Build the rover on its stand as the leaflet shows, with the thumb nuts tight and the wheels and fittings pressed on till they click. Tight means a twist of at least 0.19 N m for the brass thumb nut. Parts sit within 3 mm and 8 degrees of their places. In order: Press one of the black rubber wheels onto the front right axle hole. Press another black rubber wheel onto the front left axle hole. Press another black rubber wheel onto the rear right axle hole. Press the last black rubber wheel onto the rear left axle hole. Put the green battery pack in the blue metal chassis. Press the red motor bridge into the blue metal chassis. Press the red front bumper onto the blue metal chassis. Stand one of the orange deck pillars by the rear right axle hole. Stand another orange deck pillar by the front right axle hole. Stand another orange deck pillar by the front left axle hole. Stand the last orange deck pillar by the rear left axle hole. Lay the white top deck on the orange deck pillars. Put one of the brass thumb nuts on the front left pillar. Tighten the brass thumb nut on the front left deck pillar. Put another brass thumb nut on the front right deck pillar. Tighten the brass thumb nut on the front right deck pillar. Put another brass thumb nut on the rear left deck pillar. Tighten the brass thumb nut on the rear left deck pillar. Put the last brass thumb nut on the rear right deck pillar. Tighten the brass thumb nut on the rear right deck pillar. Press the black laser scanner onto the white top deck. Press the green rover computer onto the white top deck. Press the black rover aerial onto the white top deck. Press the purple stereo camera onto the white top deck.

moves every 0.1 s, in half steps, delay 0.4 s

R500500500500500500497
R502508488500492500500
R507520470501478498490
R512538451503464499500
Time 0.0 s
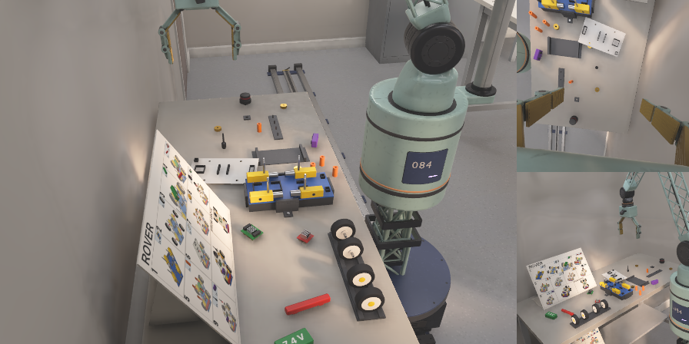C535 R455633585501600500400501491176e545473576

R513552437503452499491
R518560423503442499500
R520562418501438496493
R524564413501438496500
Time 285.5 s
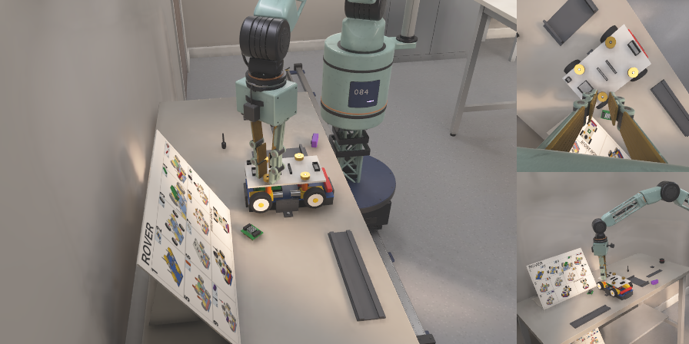C535 R501669491499600501574501433029e546545593

hold
hold
hold
R500500500500506500500
R500500500500534500500
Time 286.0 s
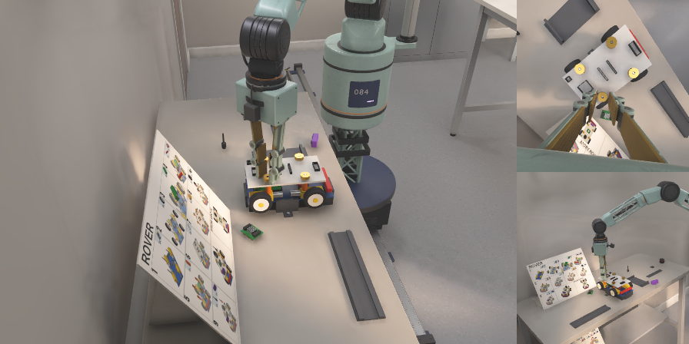C535 R501670491499600501576501434029e545545593

R500500500500566500500
R500500500500582500500
R500500500500582500500
R500500500500582500500
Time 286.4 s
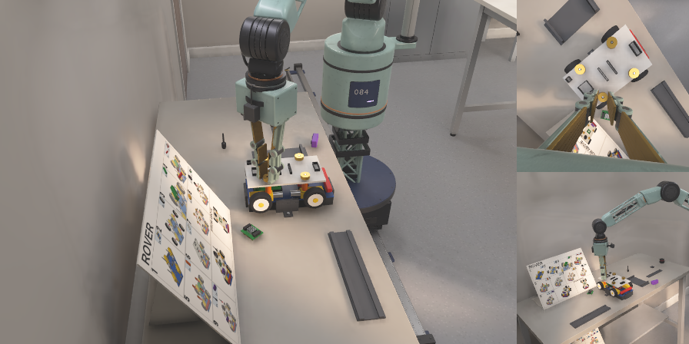C535 R501670491499600501575501433023e545545593

R500500500500582500500
R500500500500584500500
R500500500500584500500
R500500500500582500500
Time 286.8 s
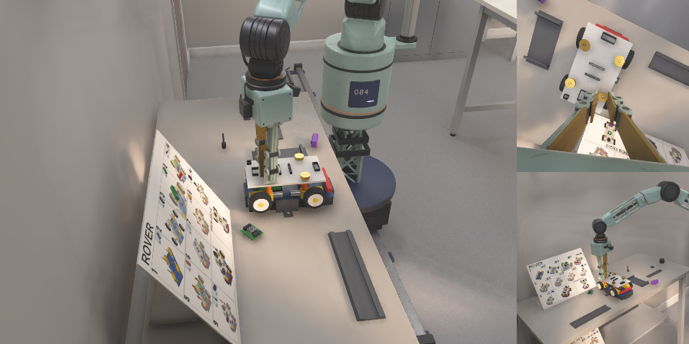C535 R501670491500600501529501404023e545545593

R500500500500584500500
R500500500500584500500
R500500500500582500500
R500500500500582500500
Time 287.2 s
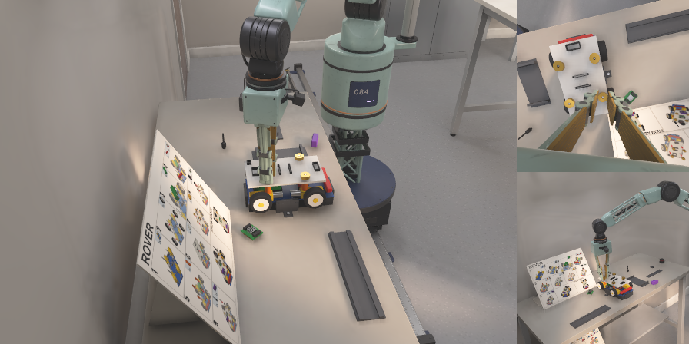C535 R501670491500600501468501405023e545545593

R500500500500584500500
R500500500500584500500
R500498500500582500500
R500498500500582500500
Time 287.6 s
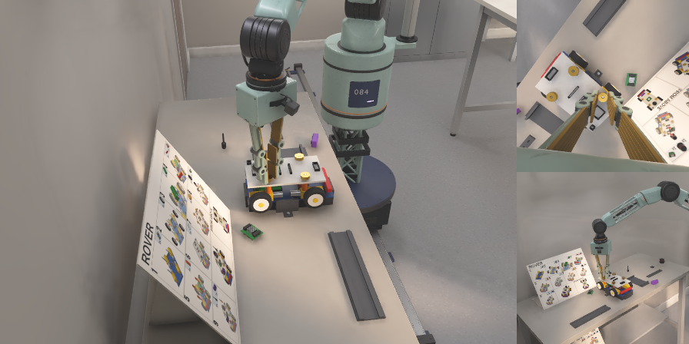C535 R501670491501600501419501442023e546545593

R500498500500584500500
R500498500500584500500
R500500500500582500500
R500500500500582500500
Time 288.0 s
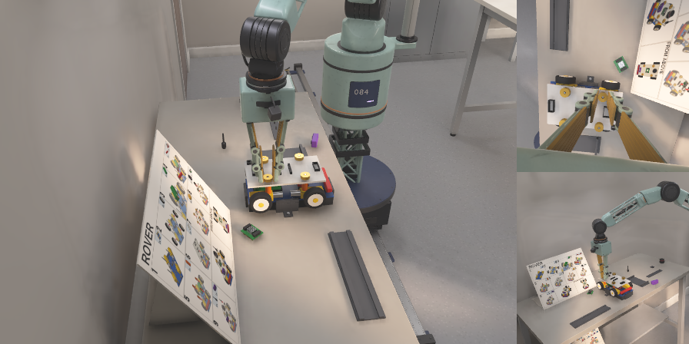C535 R501670491501600500400501500023e546545593

R500500500500582500500
R502500501500582500500
R502500501500584500500
R502500501500584500500
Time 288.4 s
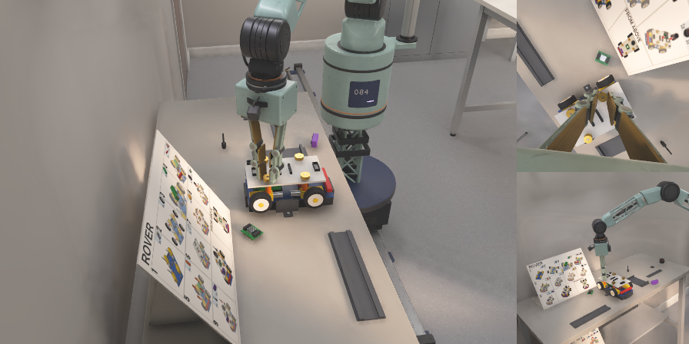C535 R501670491501600500419501559023e546545593

R502500501500582500500
R500500500500582500500
R500500500500582500500
R500500500498584499500
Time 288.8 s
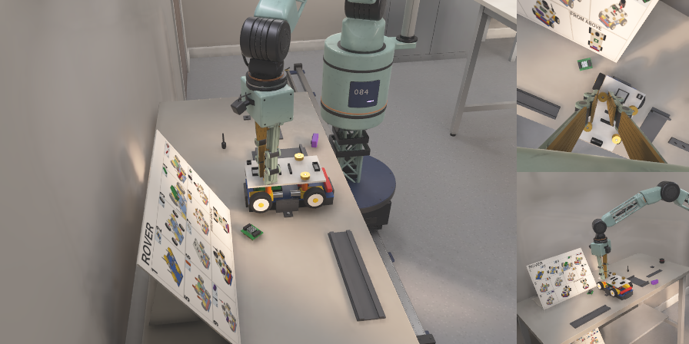C535 R501670492500600499461501592023e546545593

R502500501498584499500
R502500501500584500500
R502500501500582500500
R502500501500582500500
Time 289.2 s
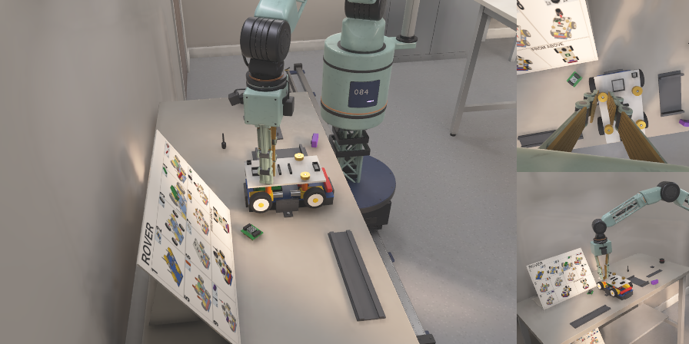C535 R501670492500600499522501598023e546545593

R500500500500582500500
R500500500500582500500
R500502500500582500500
R500500500498568499500
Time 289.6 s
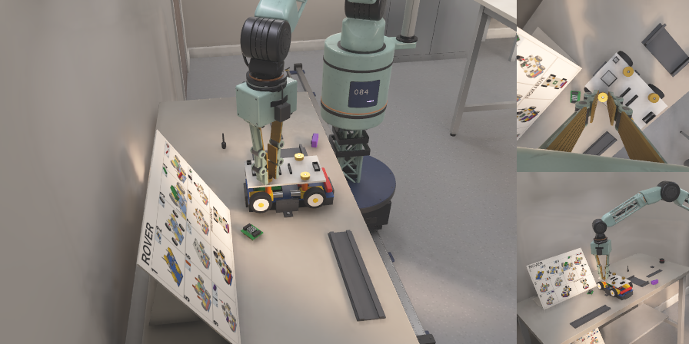C535 R501670492499600499580501560023e546545593

R502500501498546499515
R502500501500524500506
hold
R501500498500502500500
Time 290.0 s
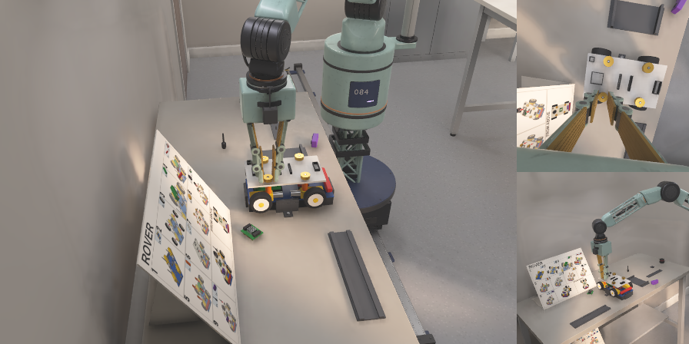C535 R501670492499600500600501503023e546545593

hold
R500500500500478500500
R500498500500444500500
R500496500500424500500
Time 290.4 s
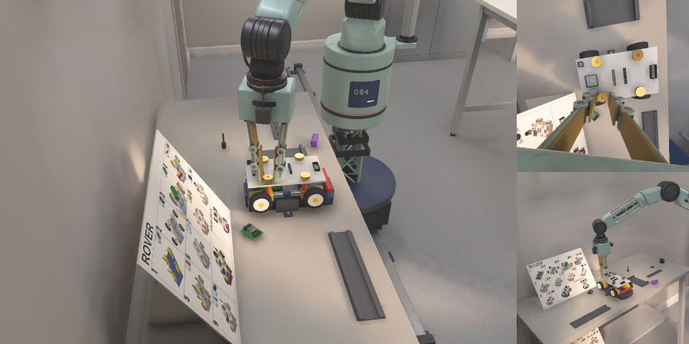C535 R501670492499600500598501480029e546544593

R500498500500418500500
R500500500500418500500
R500500500500418500500
R500498500500420500500
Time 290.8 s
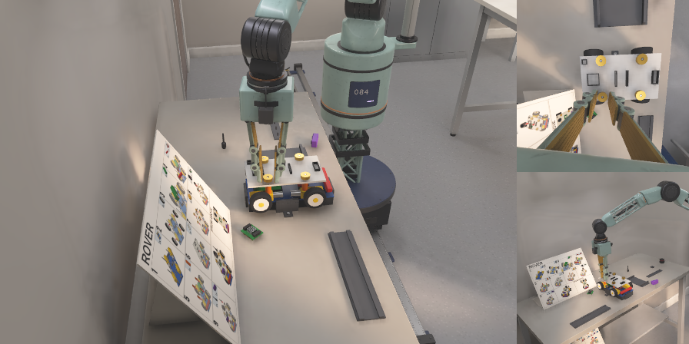C535 R501670492499600500600501491029e546544593

R500498500500420500500
R500500500500420500500
R500500500502418501500
R500500500502418501500
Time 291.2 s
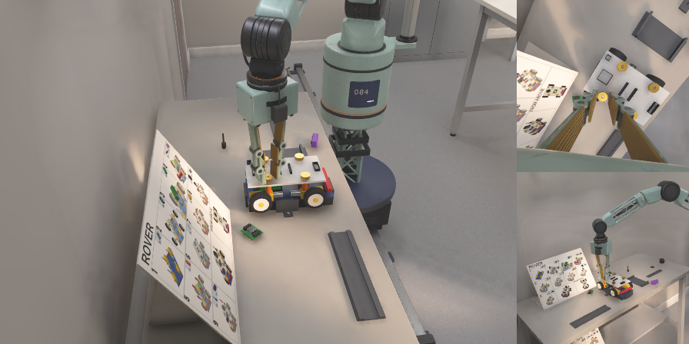C535 R501670492499600499583501556029e546544593

R500500500500420500500
R497502501500420500500
R497500501500418500500
R500500500500418500500
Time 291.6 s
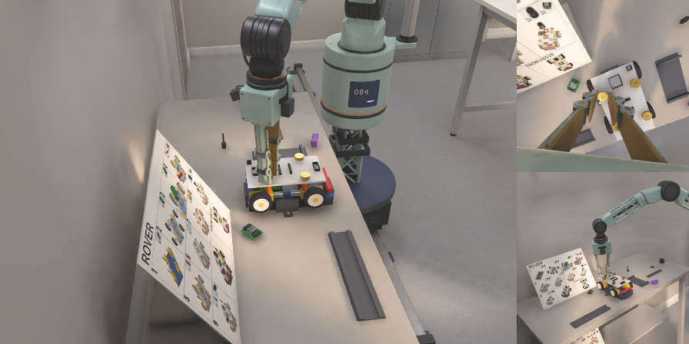C535 R501669492499600499536501593029e546544593

R502500501500420500500
R501500498500420500500
R501500498500420500500
R500500500500420500500
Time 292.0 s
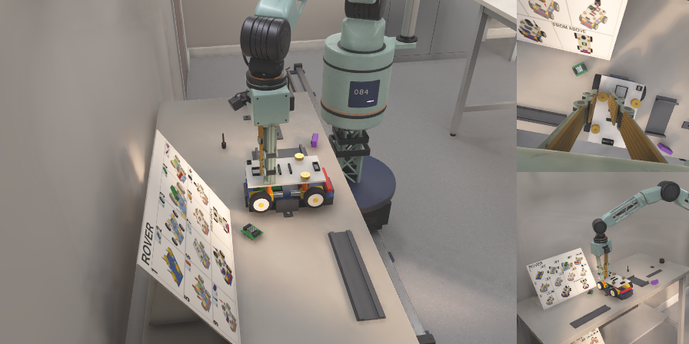C535 R501669492500600499476501597029e546544593

R500500500500418500500
R498500499500418500500
R500500500500418500500
R500502500500420500500
